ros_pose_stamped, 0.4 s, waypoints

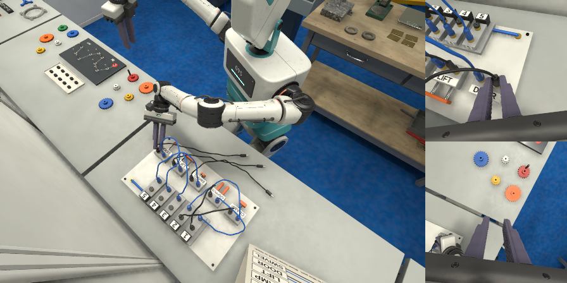R 476 -302 1222, 9 -9 -99, -76 -65 -1, 27. L 539 11 919, 43 50 -75, 76 -65 0, 14. Base. Camera 527 524 1767, -23 -44 -87, -89 45 0
right_pose: {position: {x: 0.4758, y: -0.3021, z: 1.2217}, orientation: {x: 0.906, y: -0.419, z: 0.059, w: 0.023}}
right_gripper: {position: 0.0270}
left_pose: {position: {x: 0.5386, y: 0.0113, z: 0.9191}, orientation: {x: -0.851, y: -0.392, z: -0.319, w: 0.146}}
left_gripper: {position: 0.0145}
base: {forward: 0.0000, left: 0.0000, turn_left: 0.000}

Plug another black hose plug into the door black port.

right_pose: {position: {x: 0.4767, y: -0.3023, z: 1.2214}, orientation: {x: 0.906, y: -0.419, z: 0.059, w: 0.023}}
left_pose: {position: {x: 0.5377, y: 0.0105, z: 0.9079}, orientation: {x: -0.854, y: -0.392, z: -0.310, w: 0.143}}
left_gripper: {position: 0.0004}
